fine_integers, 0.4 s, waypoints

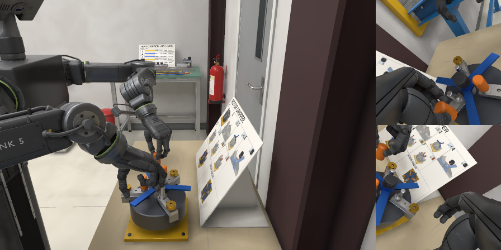R 443 -302 211, 0 0 -100, 91 42 0, 51, tips 13 7 104, 20 71 105, 5 71 105, -8 34 55, -18 33 50. L 454 -95 181, -1 -1 -100, -73 68 0, 12, tips 12 -25 104, 20 -49 105, 4 -50 105, -9 -35 47, -18 -35 43. Base. Camera 535 -759 542, 1 93 -38, 100 -2 -1
44257,-30165,21068,16928,26429,-35,5077,1253,727,10382,2016,7055,10519,550,7073,10488,-829,3427,5532,-1824,3273,5035,45370,-9546,18056,12486,-28718,28,1220,1221,-2452,10412,1968,-4878,10550,430,-4986,10487,-871,-3518,4738,-1835,-3508,4260,0,0,0

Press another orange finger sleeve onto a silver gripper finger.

44244,-30169,21044,16930,26440,-21,5110,1185,741,10366,2015,7035,10502,545,7147,10436,-831,3427,5536,-1768,3276,4978,47796,-13140,18493,15553,-27259,117,50,1454,-4256,9780,1799,-3902,10214,432,-4106,10096,-841,-3490,4775,-1803,-3510,4244,-21,22,5
